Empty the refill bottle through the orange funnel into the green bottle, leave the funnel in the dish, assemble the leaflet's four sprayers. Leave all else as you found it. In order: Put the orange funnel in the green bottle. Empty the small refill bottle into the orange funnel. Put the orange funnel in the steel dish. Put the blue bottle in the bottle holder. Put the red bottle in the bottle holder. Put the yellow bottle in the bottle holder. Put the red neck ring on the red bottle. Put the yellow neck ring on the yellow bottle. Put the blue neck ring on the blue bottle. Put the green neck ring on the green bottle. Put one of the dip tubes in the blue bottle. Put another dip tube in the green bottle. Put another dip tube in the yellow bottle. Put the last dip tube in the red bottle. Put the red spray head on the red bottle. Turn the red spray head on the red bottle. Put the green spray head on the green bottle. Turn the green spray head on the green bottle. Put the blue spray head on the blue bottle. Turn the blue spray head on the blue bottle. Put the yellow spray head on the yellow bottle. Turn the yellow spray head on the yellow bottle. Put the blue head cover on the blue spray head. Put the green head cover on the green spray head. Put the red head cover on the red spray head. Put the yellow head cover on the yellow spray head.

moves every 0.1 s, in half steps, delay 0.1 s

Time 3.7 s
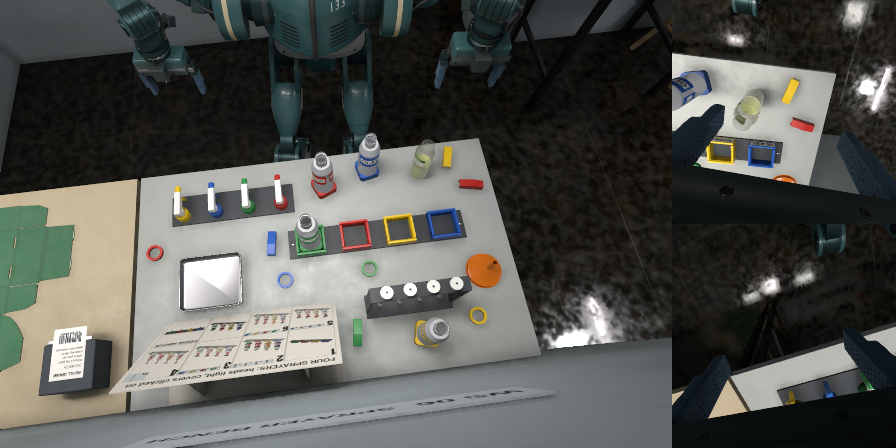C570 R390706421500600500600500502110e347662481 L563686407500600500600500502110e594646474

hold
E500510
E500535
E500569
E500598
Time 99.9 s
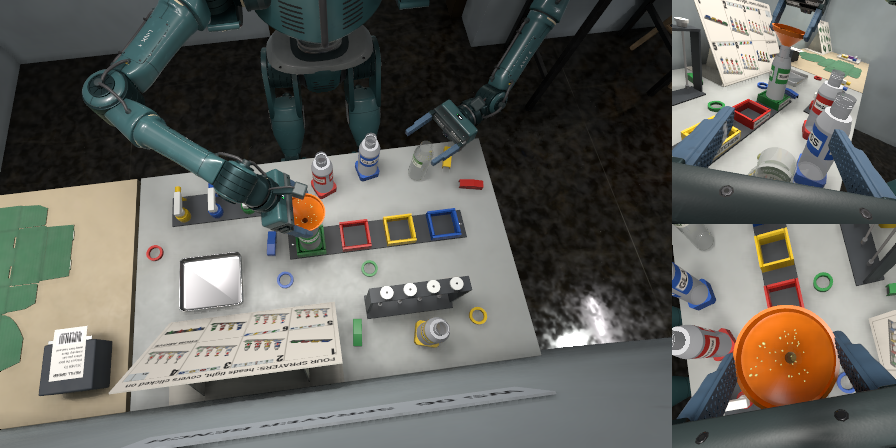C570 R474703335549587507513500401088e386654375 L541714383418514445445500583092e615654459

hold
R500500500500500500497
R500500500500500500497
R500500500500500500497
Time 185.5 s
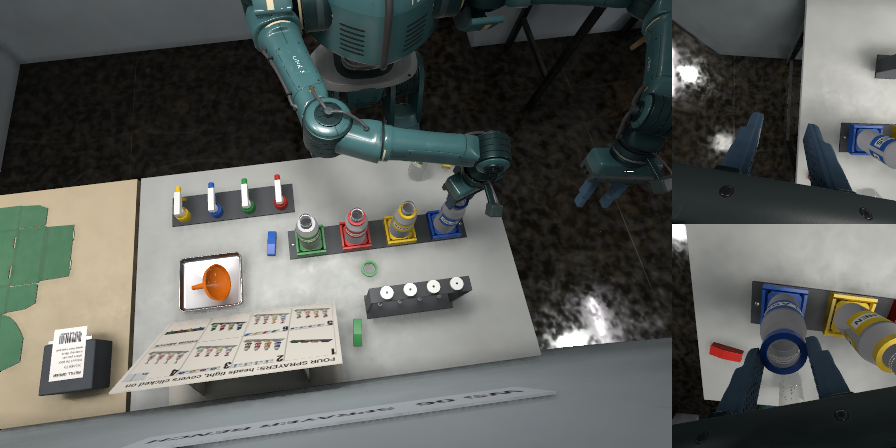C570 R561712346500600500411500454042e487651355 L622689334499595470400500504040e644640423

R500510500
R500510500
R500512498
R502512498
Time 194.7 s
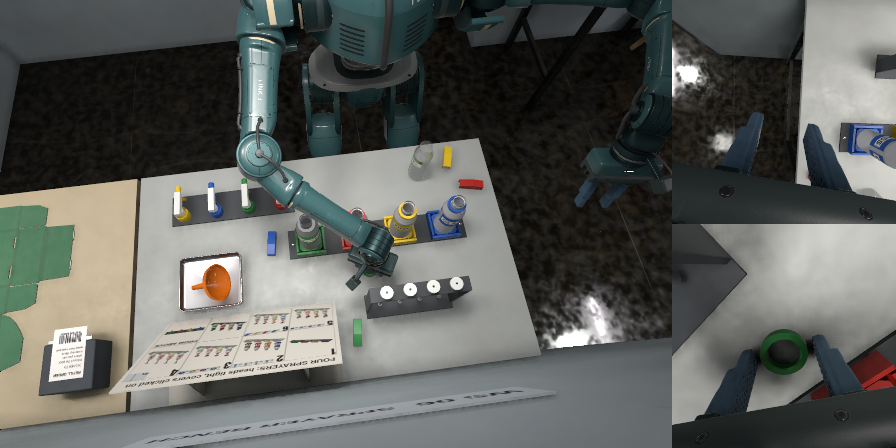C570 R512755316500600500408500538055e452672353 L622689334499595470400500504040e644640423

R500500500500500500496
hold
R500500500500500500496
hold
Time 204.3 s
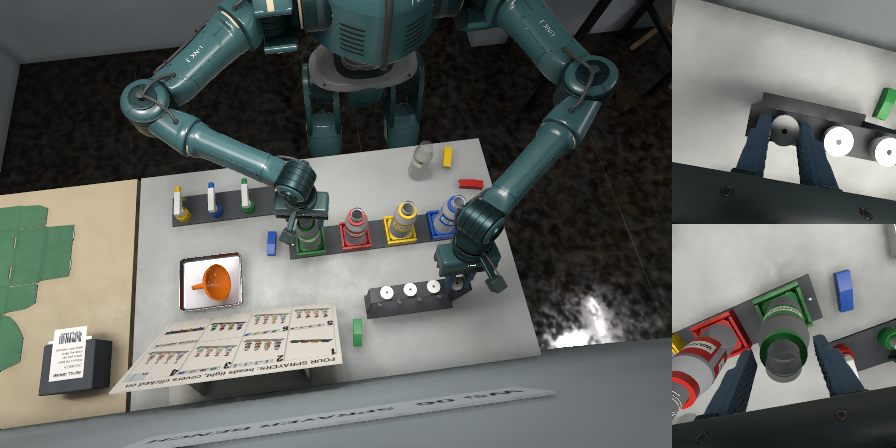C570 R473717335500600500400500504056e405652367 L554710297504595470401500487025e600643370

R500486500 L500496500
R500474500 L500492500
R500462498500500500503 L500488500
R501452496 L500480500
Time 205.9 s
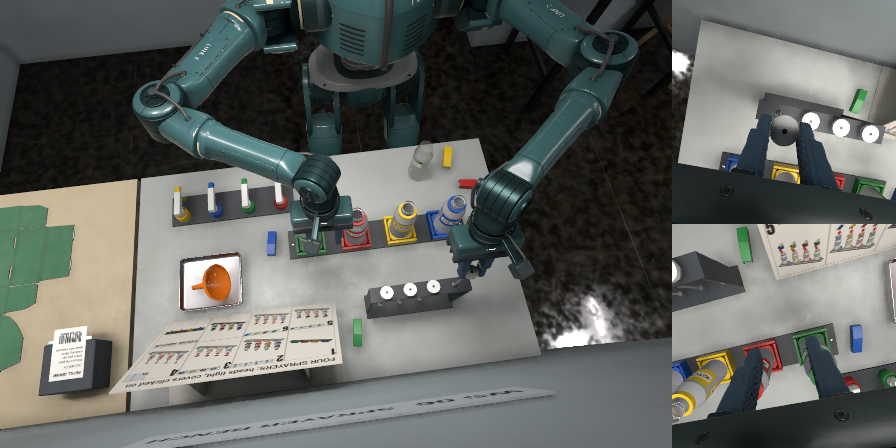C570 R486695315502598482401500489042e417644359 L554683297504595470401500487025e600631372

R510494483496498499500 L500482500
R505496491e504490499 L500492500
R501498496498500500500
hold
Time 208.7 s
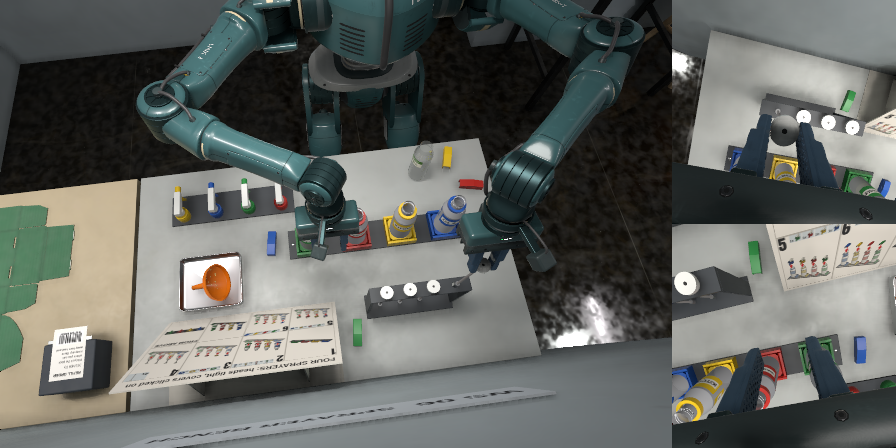C570 R488693312503598479401500487042e419642358 L554670296504595470401500487025e598625373

hold
hold
L500498500
L500494500
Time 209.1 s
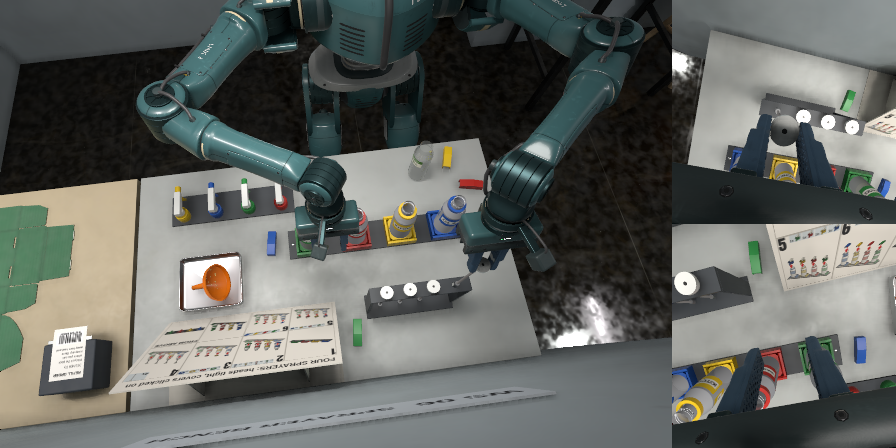C570 R488693312503598479401500487042e419642358 L554669297504595470401500487025e598625373

L500488500
L499486504
L501486508
L502486514
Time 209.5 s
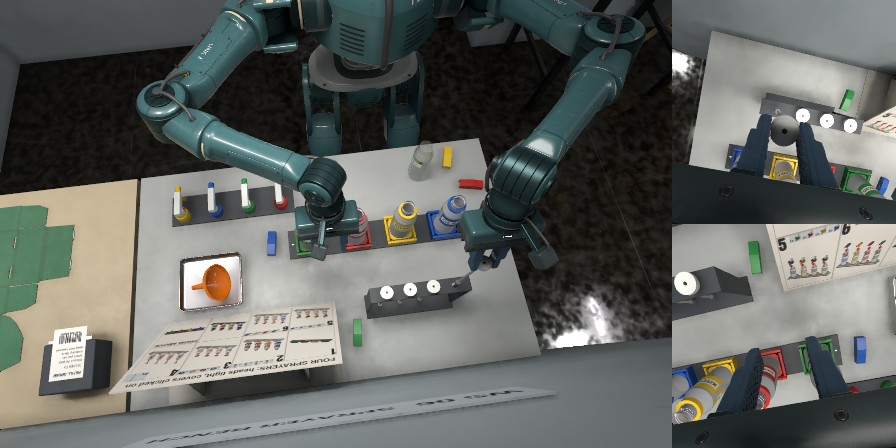C570 R488693312503598479401500487042e419642358 L554667297504595470401500487025e597624373

R504502499 L505484525
R509502495 L508486533
R515502492498500500500 L509492541
R524500487 L510494548
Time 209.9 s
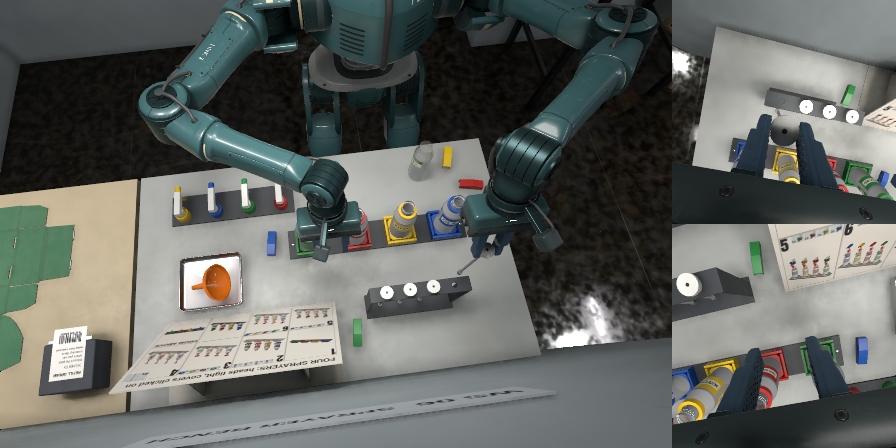C570 R489694311503598479401500487042e420642357 L555664303504595469401500487025e601622375

R533498480496500499500 L509496552
R540498475494500499500 L507498553e535488527
R542500471494500499500 L509500554
R542500469494500499500 L509500556
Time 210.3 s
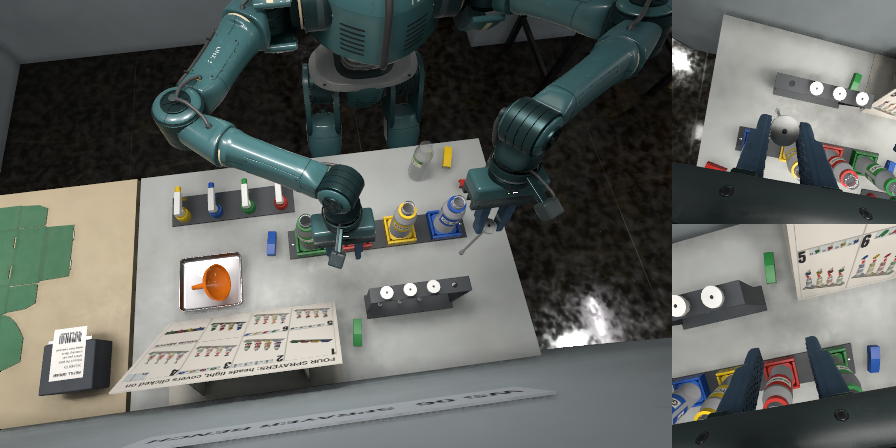C570 R496694307503597476401500487042e426642355 L557663314504595469401500487025e609620380

R544498469494500499500 L509502556
R544498471494500499500 L509498556
R544500473494500499500 L509498556
R542502473494500499503 L509500556
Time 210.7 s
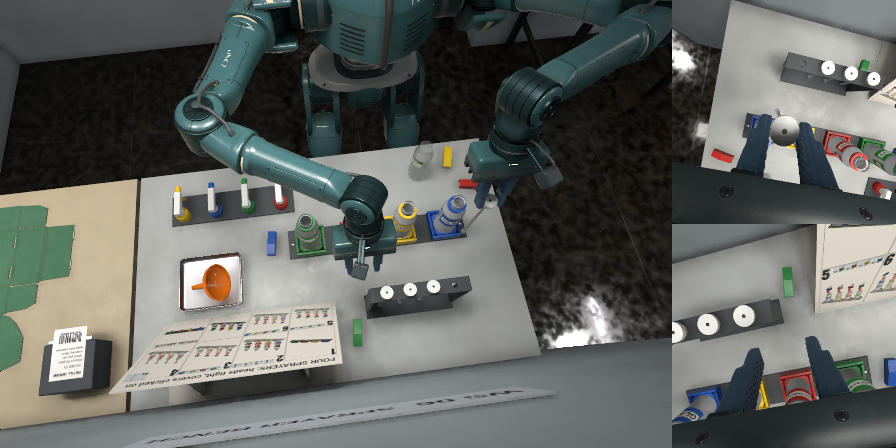C570 R505693301504596473401500488042e436642351 L559663326504595469401500487025e616619386

R538506475 L509500556
R531510478496500499495 L509498556
R524516483 L507500553
R520520486 L506504547
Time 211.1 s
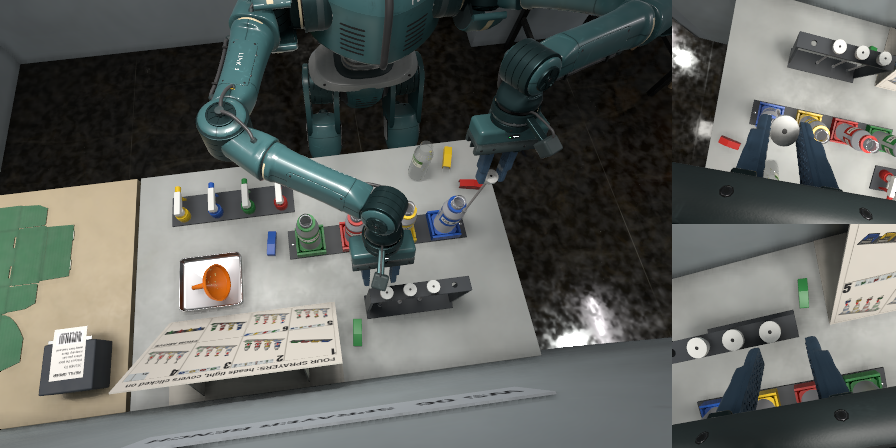C570 R513695295504595470401500488040e445643350 L561663337504595469401500487025e622619392

R516526486 L504508535e514496520
R514528486 L505510527
R511524489 L504510517
R509520493 L501508510
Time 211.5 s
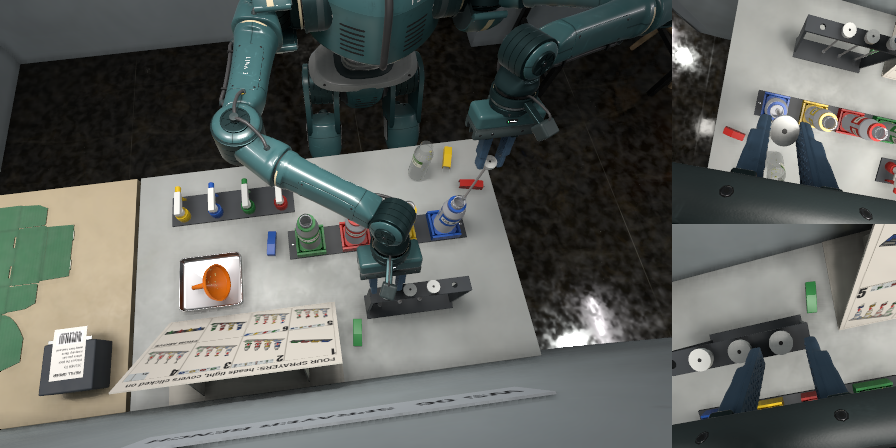C570 R516700293504595470401500488040e450646349 L562665345504595470401500487025e626619396

R507514495 L499506504
R504508497 L500506502
hold
hold
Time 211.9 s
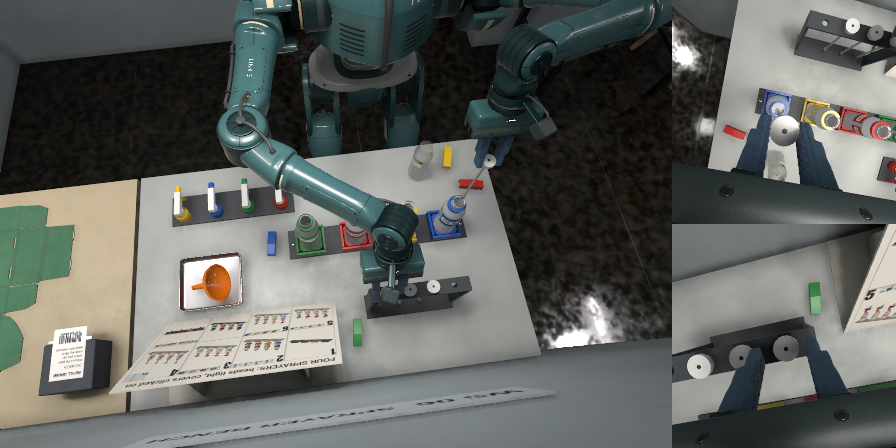C570 R517703292504595470401500487040e452647349 L562666346504595470401500487025e626620397

hold
R498502500 L498500498
L498502498
R498504500 L498506498
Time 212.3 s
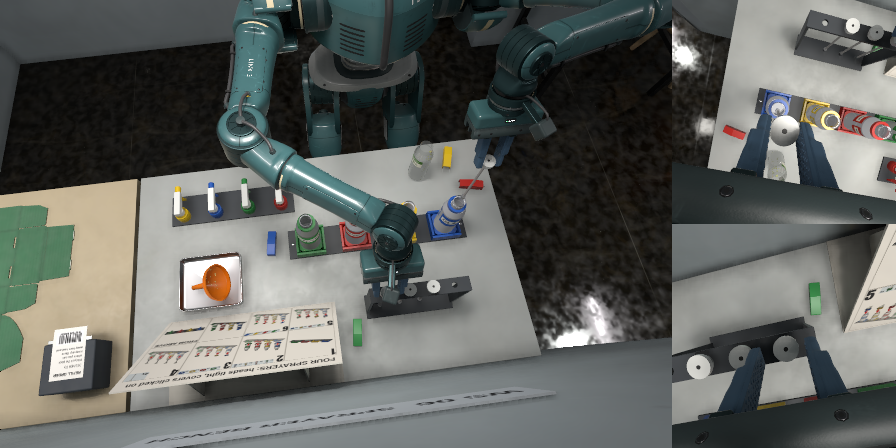C570 R517703292504595470401500487040e452648349 L562666345504595470401500487025e626620397

R500506500 L498510500
R500508500 L498514500
R500506500 L498518500
R500506500 L500520500
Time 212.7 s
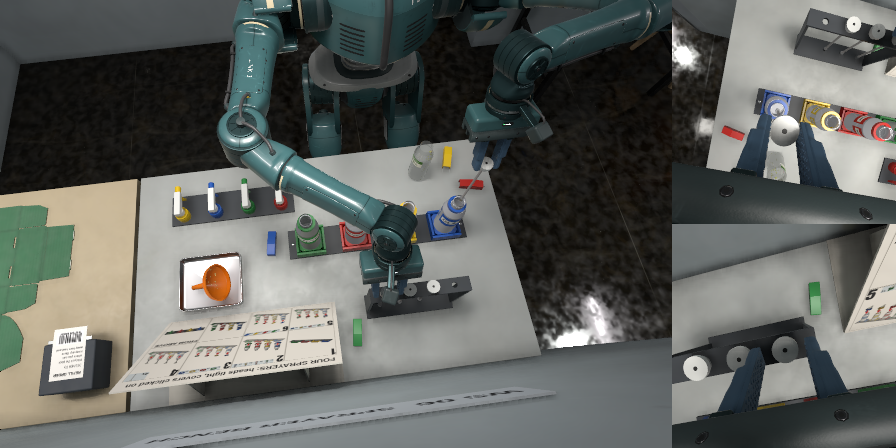C570 R517704292504595470401500487040e452648349 L562669345504595470401500487025e626621396

R500508500 L500522500
R500508500 L502528498
R500506500 L502532498
R500506500 L502536498
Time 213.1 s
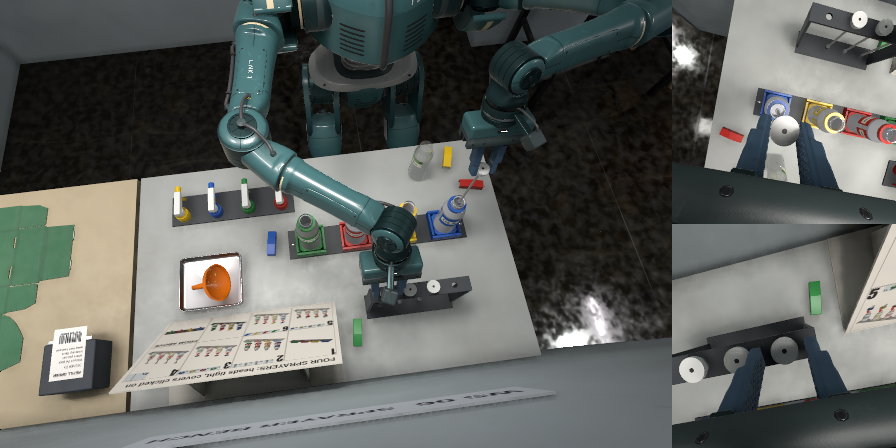C570 R517706292504595470401500488040e452649349 L562674345504595470401500487025e627623396

R500506500500500500503 L500540500
R498506500 L500544500
R498506500500500500496 L498548500
R500506500 L498550500
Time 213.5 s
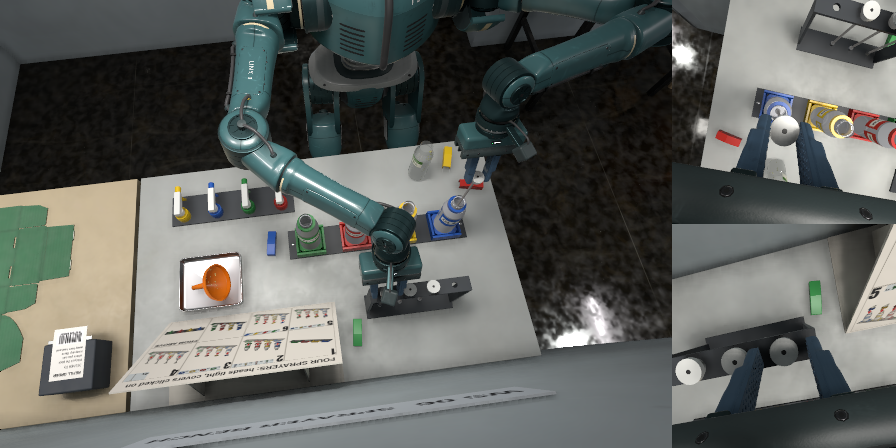C570 R517707292504595470401500488043e452649349 L562683345504595470401500487025e627627394

R500506500 L498550500e499514492
R500506500 L500548500
R500506500 L500548500
R500508500 L498548502
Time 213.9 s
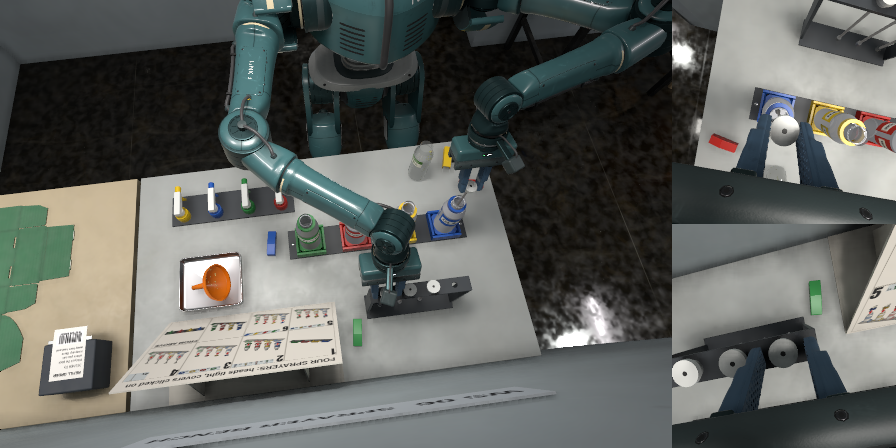C570 R517708292504595470401500488039e452650349 L562694345504595470401500487025e627630393

R500508500 L498546502
R500508500 L498542502
R500506500 L500536500
L502526500
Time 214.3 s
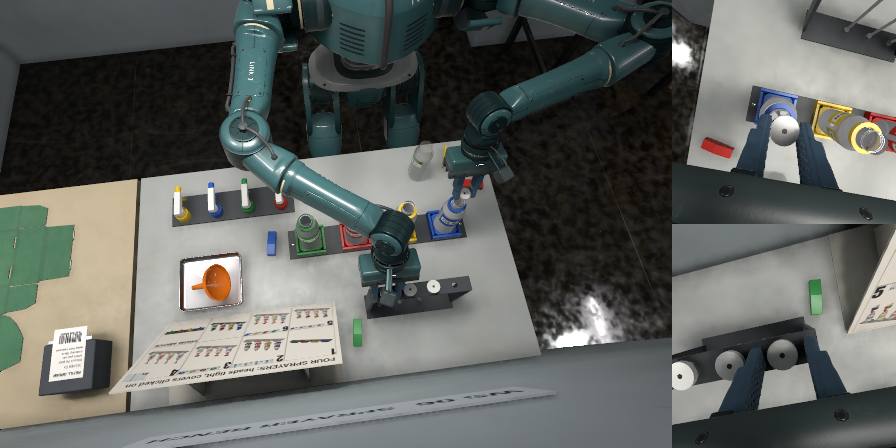C570 R517710292504595470401500488039e452651349 L561703345504595470401500487025e627635391

R500502500 L502516500
hold
L500502500
hold
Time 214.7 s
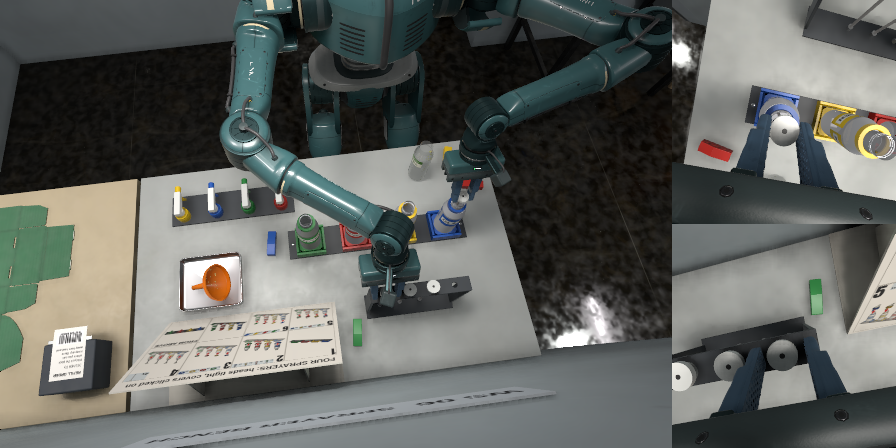C570 R517710292504595470401500487039e452651349 L561706345504595470401500487025e627637390

hold
hold
hold
L502502500
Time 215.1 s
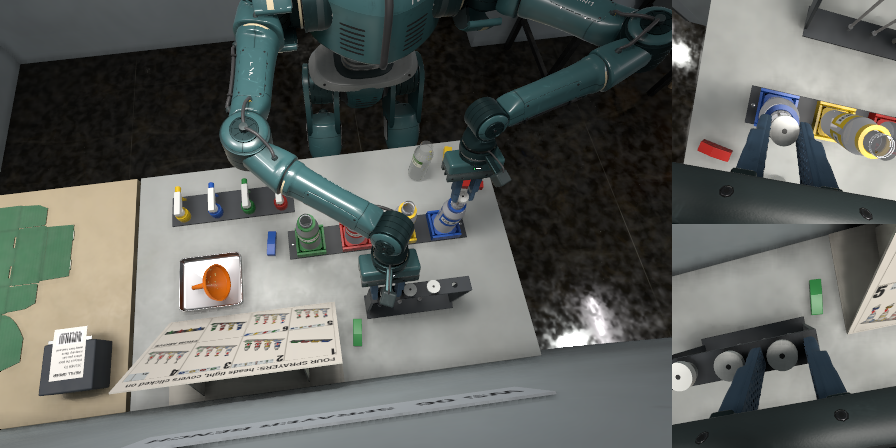C570 R517710292504595470401500488039e452651349 L561706345504595470401500487025e627637390

L502506498
L500508498
L500506500
L500506500
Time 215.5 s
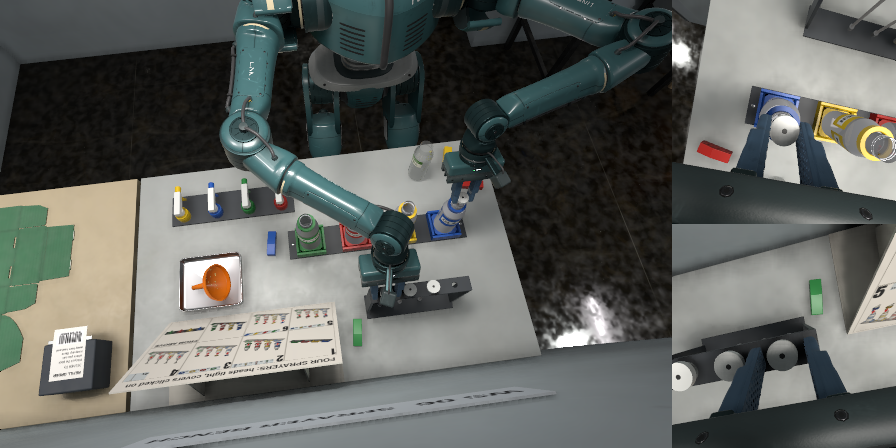C570 R517710292504595470401500488039e452651349 L562707345504595470401500487025e627638390

L500506500
L500508500
L502508500
L502508500
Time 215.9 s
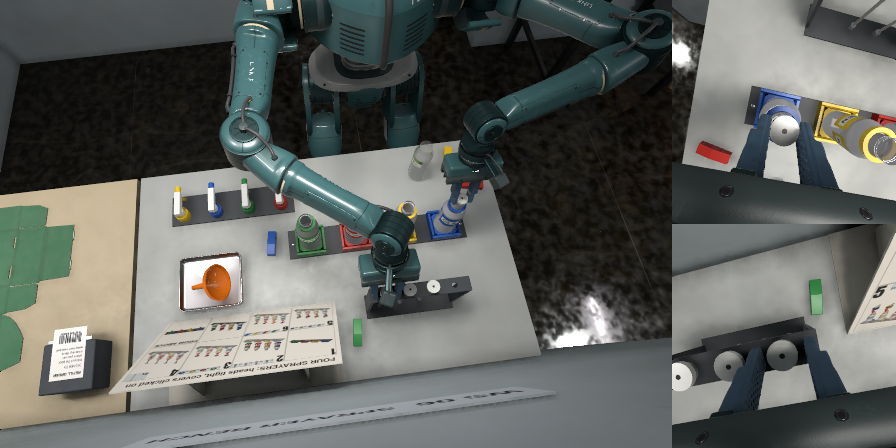C570 R517710292504595470401500488039e452651349 L562709345504595470401500487025e627638390

L500506500
L500506500
L500510500
L500500500
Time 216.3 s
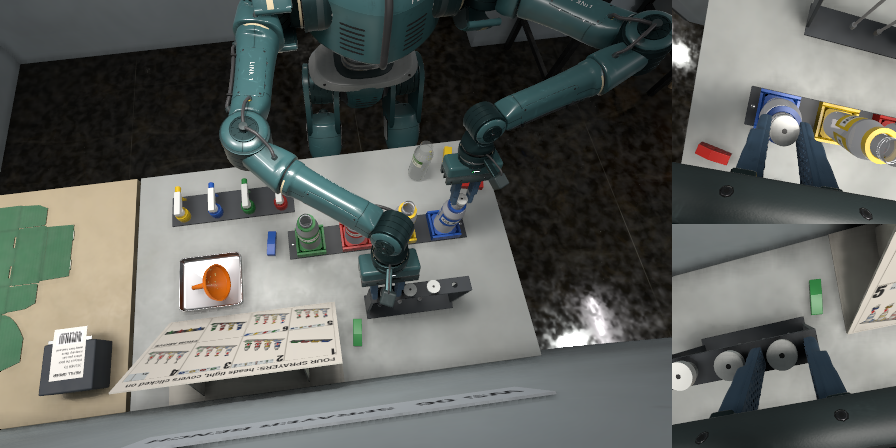C570 R517710292504595470401500488039e452651349 L562709345504595469401500487025e627639390

hold
hold
hold
hold
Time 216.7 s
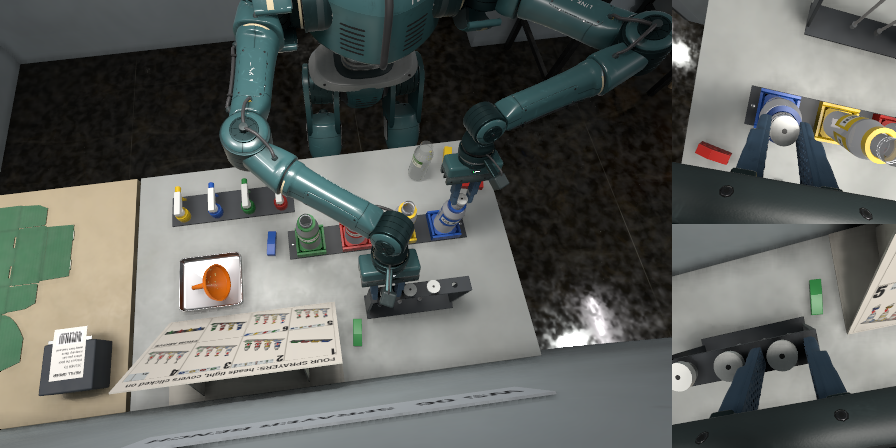C570 R517710292504595470401500488039e452651349 L562709345504595470401500487025e627639390

hold
R500500500500500500496 L500500500500500500515
hold
R500500500500500500496
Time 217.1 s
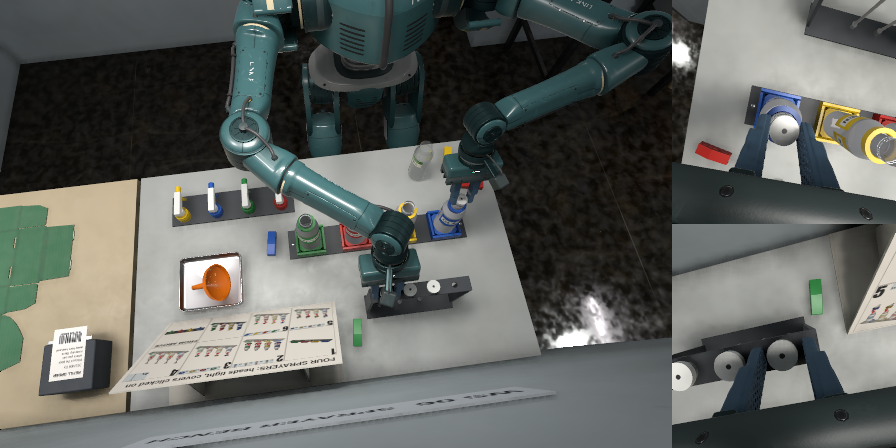C570 R517710292504595470401500487035e452651349 L562709345504595470401500487032e627639390

hold
R500500500500500500496
hold
R500500500500500500496
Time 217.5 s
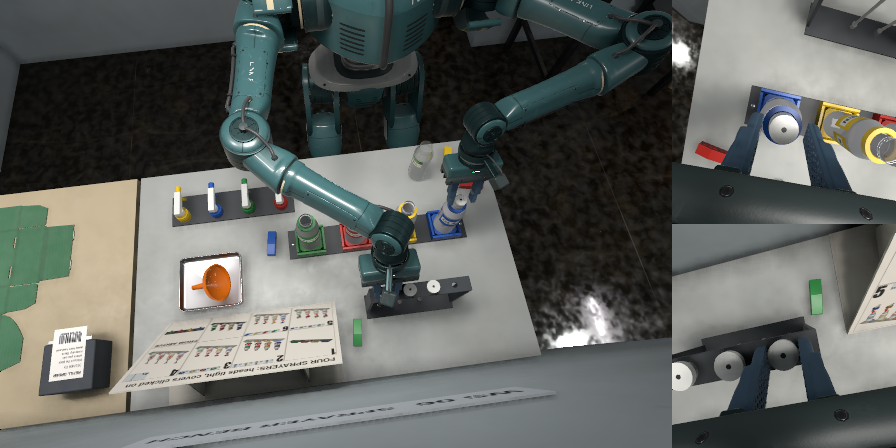C570 R517710292504595470401500487029e452651349 L562709345504595470401500487040e627639390

hold
R500500500500500500496
hold
R500500500500500500496
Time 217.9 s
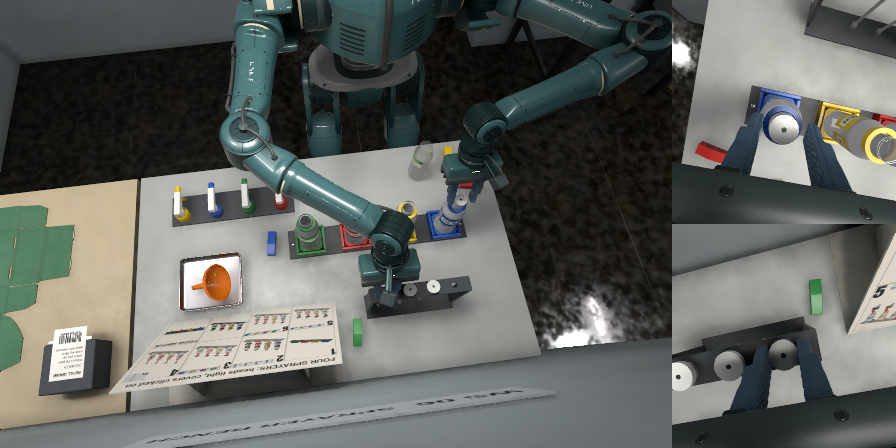C570 R517710292504595470401500487026e452651349 L562709345504595470401500487040e627639390

hold
hold
R500498500 L500496500
R500496500 L500492502
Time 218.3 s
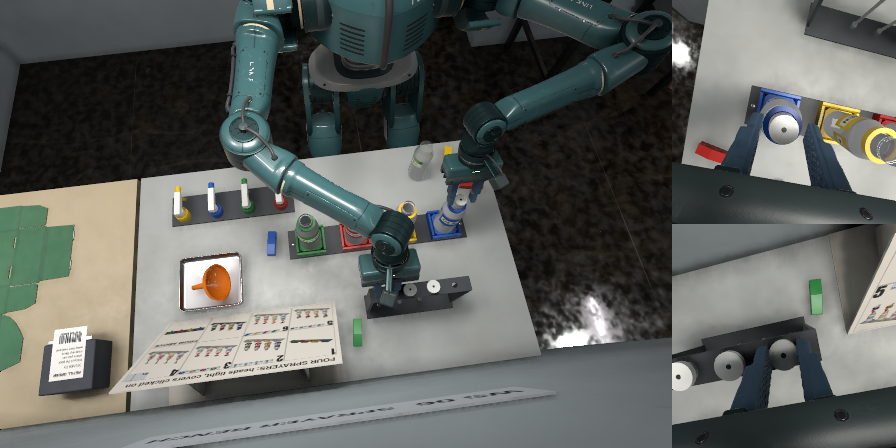C570 R517710292504595470401500487025e452651349 L562709345504595470401500487040e627639390

R500492500 L498486502
R500488500 L498480500
R500480500 L500476498
R502474500 L501474494
